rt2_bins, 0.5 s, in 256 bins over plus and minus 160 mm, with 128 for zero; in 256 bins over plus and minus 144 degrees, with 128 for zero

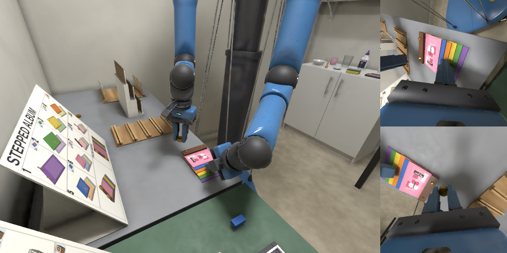R 377 -45 77, 1 -4 -100, 24 -97 4, 22. L 408 96 30, -34 -60 -72, 35 63 -69, 0. Base. Camera 858 277 458, -75 -44 -50, -52 86 2

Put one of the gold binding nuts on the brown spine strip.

0 124 148 124 129 128 133 231 128 128 128 128 128 128 255 128 128 128
